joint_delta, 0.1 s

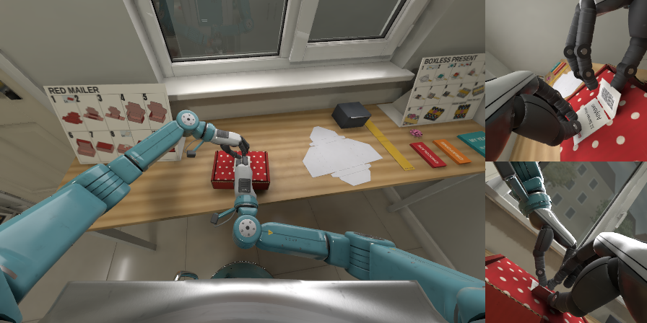R joints 32 14 -80 104 -62 -83 89, 466 6 838, 77 3 -64, 64 -6 76, 18, tips 16 26 125, 22 59 125, 5 59 124. L joints 59 19 -55 65 103 -61 -73, 538 7 820, 0 -38 -92, 1 92 -38, 1, tips 19 -41 123, 21 -56 126, 4 -57 125. Torso joints 264. Base. Head 0 54. Camera 158 0 1308, 58 0 -81, 0 -100 0

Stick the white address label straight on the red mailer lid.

R488527488560501491476506t499500498i500507500m500506501 L494495499484498502485521t493522504i500501500m500500500 B500500500
